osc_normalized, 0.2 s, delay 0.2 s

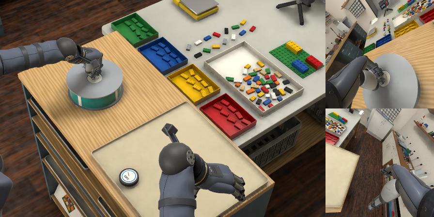R 596 5 1167, 0 0 -100, 100 0 0, 96, tips 15 -12 123, 21 106 124, 4 106 125, -13 107 122, -28 104 102. L 455 716 941, 2 3 -100, -77 -64 -4, 2, tips 16 -36 124, 21 -53 125, 4 -53 125, -12 -48 122, -28 -50 109. Camera 250 -602 2218, 22 63 -74, 95 -30 3

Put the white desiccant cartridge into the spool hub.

[0.000, 0.000, 0.000, 0.000, 0.000, 0.000, -1.00, 0.000, 0.000, 0.000, 0.000, 0.000, 0.000, 0.000, 0.000, 0.000, 0.000, 0.000, 0.000, 0.000, 0.000, 0.000, 0.000, 0.000, 0.000, 0.000, 0.000, 0.000, 0.78, -0.001, 0.020, 0.002, 0.000, -0.018, 0.002, 0.000, -0.022, 0.001, 0.000, -0.019, 0.000, 0.000, -0.021, 0.000]
